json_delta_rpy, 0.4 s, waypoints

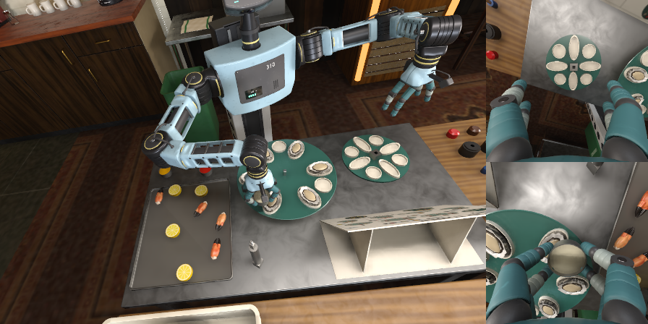R 468 -187 137, 1 0 -100, -21 -98 0, 37, tips 19 -26 130, 19 27 131, -19 27 131, -19 -26 130. L 451 355 272, 0 0 -100, 0 -100 0, 112, tips 19 66 131, 19 -66 131, -19 -66 131, -19 66 131. Base. Camera 864 -310 824, -63 14 -77, 39 91 -15

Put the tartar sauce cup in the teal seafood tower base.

{"right": {"position": {"x": -46.6, "y": -3.9, "z": -4.4}, "rotation": {"roll": 0.1, "pitch": 0.6, "yaw": 16.5}, "grip": 0.20, "thumb": {"thumb_x": -0.4, "thumb_y": 12.0, "thumb_z": -3.2}, "index": {"index_x": 0.0, "index_y": -19.3, "index_z": -5.6}, "middle": {"middle_x": 0.0, "middle_y": -18.3, "middle_z": -5.5}, "ring": {"ring_x": 0.0, "ring_y": 18.1, "ring_z": -5.5}}, "left": {"position": {"x": 0.0, "y": 0.8, "z": -0.3}, "rotation": {"roll": 0.1, "pitch": -0.1, "yaw": 0.0}}, "base": {"forward": 0.2, "left": 0.0, "turn_left": 0.0}}
